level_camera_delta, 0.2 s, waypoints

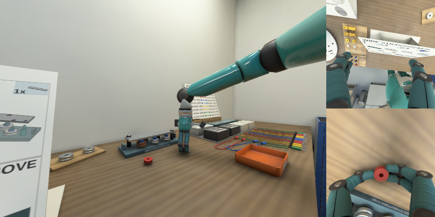R 96 198 465, 1 100 0, -33 0 -94, 20, tips 0 -20 129, 12 17 130, -12 18 130. L -464 -177 8, 0 100 0, 75 0 66, 126, tips 0 75 145, 12 -74 147, -12 -74 147. Base. Head -41 2. Camera 199, 0 4 100, 100 0 0

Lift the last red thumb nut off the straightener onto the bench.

R500500500500500500502t500498500i500501499m500502499 L500500500 B500500500 E501500
